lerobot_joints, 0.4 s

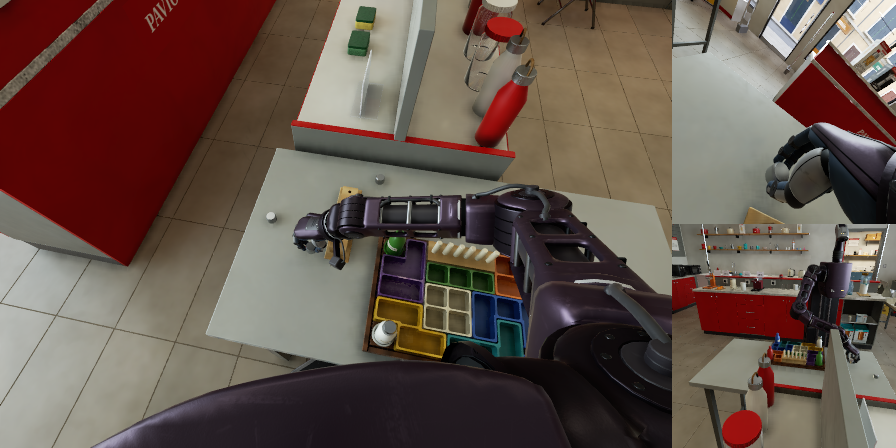R joints 49 33 -92 95 42 -34 16, 421 3 46, 0 0 -100, 49 87 0, 19, tips 13 22 104, 20 53 105, 5 54 105, -8 34 50, -18 34 45. Torso joints 846. Base. Camera 116 -11 699, 48 -7 -88, -15 -99 0
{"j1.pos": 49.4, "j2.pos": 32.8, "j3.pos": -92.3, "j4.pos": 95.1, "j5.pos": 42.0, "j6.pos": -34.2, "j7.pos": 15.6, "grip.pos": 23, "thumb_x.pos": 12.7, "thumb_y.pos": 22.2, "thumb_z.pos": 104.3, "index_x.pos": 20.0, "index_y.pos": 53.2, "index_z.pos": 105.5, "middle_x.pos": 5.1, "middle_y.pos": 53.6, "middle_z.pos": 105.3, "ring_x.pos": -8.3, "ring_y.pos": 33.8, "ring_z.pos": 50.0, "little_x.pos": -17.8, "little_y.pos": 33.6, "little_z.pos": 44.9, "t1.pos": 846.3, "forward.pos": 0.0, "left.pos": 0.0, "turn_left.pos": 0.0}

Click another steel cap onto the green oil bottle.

{"j1.pos": 61.7, "j2.pos": 54.5, "j3.pos": -95.4, "j4.pos": 114.7, "j5.pos": 56.8, "j6.pos": -35.2, "j7.pos": 8.1, "grip.pos": 4, "thumb_x.pos": 14.6, "thumb_y.pos": 41.1, "thumb_z.pos": 98.4, "index_x.pos": 18.8, "index_y.pos": 44.7, "index_z.pos": 102.6, "middle_x.pos": 4.6, "middle_y.pos": 44.1, "middle_z.pos": 101.5, "ring_x.pos": -8.3, "ring_y.pos": 34.8, "ring_z.pos": 47.7, "little_x.pos": -17.8, "little_y.pos": 34.1, "little_z.pos": 42.9, "t1.pos": 845.6, "forward.pos": -0.1, "left.pos": -0.2, "turn_left.pos": 0.0}
